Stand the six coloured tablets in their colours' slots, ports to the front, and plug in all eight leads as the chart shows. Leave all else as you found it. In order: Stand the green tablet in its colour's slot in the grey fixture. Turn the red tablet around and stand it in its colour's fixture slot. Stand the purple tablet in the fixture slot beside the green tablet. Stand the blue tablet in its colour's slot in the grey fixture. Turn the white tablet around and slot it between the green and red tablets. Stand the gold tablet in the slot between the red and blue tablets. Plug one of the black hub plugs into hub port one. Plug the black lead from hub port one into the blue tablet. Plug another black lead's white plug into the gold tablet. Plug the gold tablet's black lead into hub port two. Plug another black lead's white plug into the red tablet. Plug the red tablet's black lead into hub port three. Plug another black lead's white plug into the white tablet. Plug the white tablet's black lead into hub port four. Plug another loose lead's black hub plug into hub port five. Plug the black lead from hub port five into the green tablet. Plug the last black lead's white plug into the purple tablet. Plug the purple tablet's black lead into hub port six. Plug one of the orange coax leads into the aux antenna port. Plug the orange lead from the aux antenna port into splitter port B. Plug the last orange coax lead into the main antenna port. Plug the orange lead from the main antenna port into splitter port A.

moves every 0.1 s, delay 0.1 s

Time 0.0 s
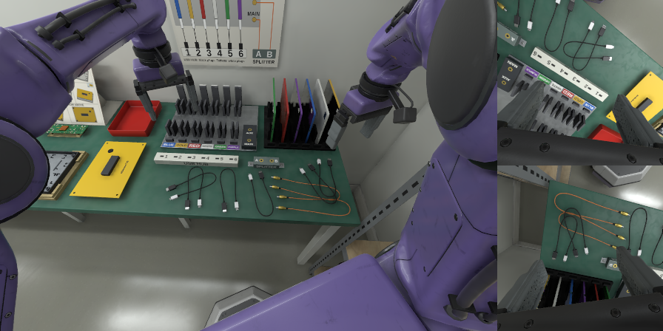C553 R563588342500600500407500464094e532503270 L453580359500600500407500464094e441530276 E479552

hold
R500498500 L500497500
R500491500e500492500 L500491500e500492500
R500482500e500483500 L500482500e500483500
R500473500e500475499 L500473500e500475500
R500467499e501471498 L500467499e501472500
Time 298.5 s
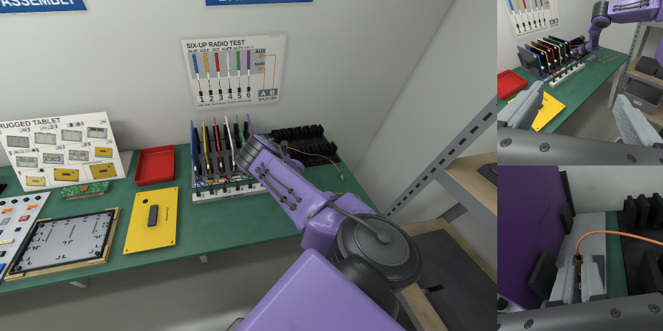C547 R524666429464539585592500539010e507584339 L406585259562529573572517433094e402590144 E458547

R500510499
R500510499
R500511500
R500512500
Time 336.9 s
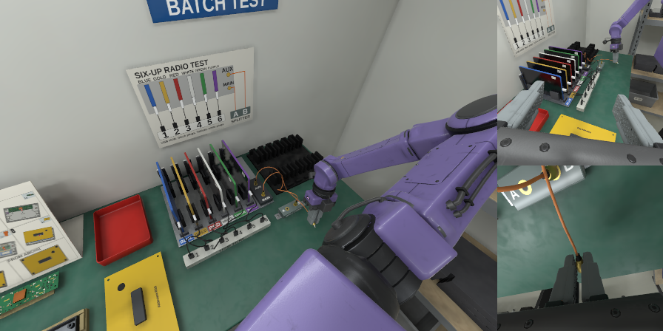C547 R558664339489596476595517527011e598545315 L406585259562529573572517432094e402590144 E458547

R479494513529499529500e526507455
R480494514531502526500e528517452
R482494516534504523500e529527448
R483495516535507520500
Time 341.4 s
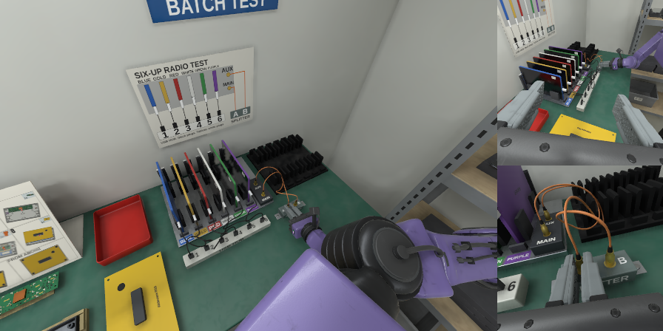C547 R539671358464533587592499539011e612593284 L406585259562529573572517433094e402590144 E458547

hold
R501501500499500500514
R501501499499500500511
R501501499
hold
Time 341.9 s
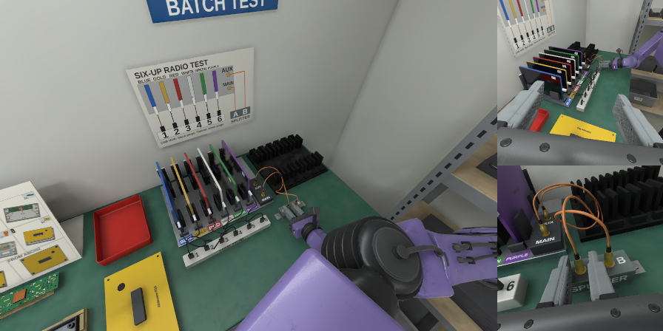C547 R539671358463533587592500539022e612592285 L406585259562529573572517433094e402590144 E458547

hold
hold
R505497490
R510493480
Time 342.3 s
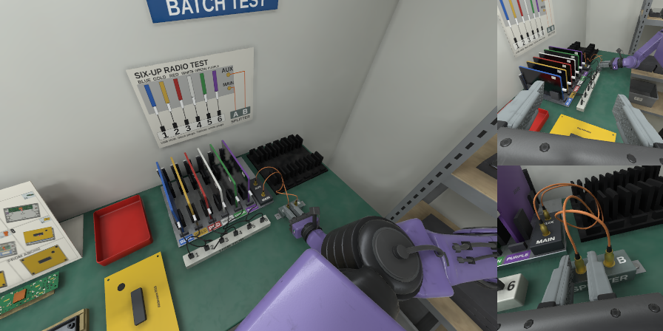C547 R540671358464533587592500539022e612592284 L406585259562529573572517433094e402590144 E458547

R519486465
R528481455e509460475
R540477449e508446481
R551475448500500500507e505436487 Le500500500
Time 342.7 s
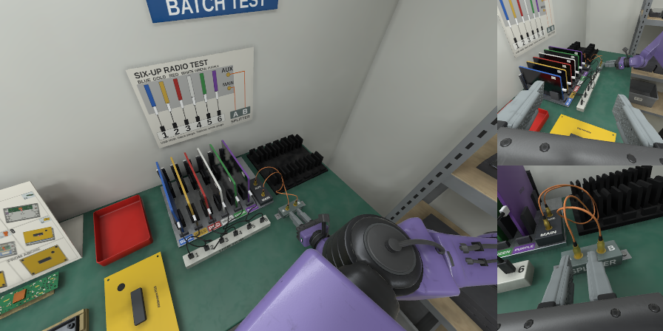C547 R545667347464534587592500539022e614586279 L406585259562529573572517432094e402590144 E458547

R559473452e501430495
R565470460500500500540e495431502
R566465476501500500537e490434510
R564461494e486436519
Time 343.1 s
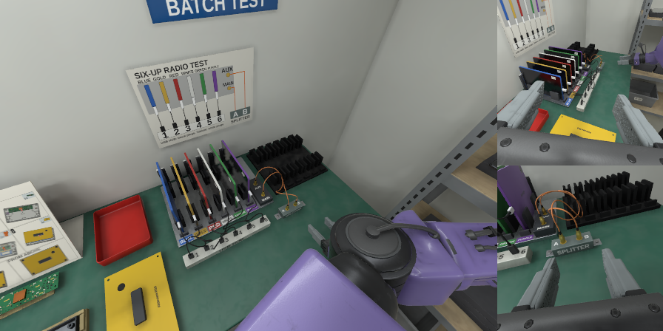C547 R563659333464535587592500539066e615565276 L406585259562529573572517433094e402590144 E458547

R553460517e484445521
R540464533e484456518
R527471539e487470512
R518478536
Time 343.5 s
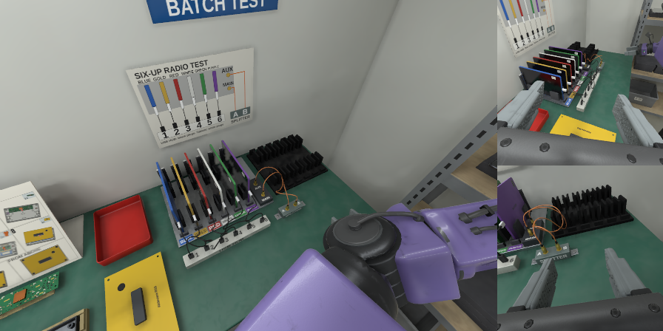C547 R579648337464535586592499539066e611547282 L406585259562529573572517433094e402590144 E458547

R511485524
R506492513
hold
hold
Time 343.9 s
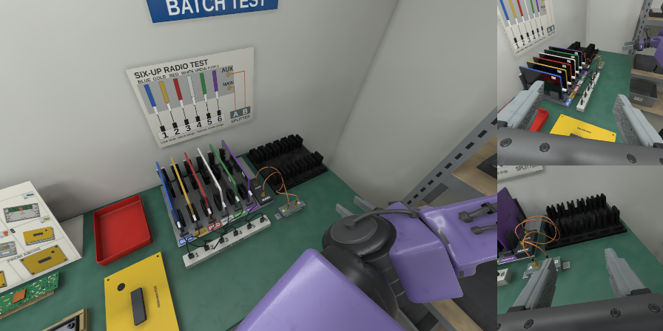C547 R583643344464534587592499539066e608541284 L406585259562529573572517433094e402590144 E458547

hold
hold
hold
hold
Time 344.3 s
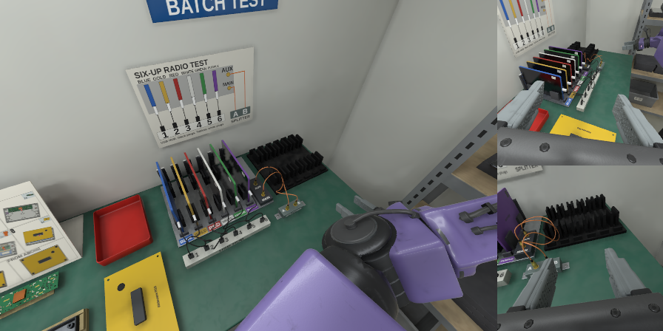C547 R583643344464534587592499539066e608542283 L406585259562529573572517433094e402590144 E458547

hold
hold
hold
hold
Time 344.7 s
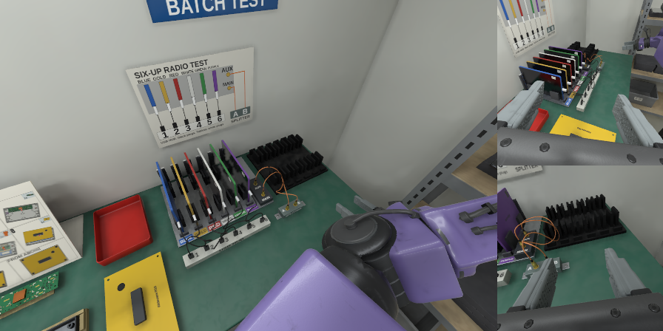C547 R583643344464534587592499539066e608542283 L406585259562529573572517433094e402590144 E458547

done
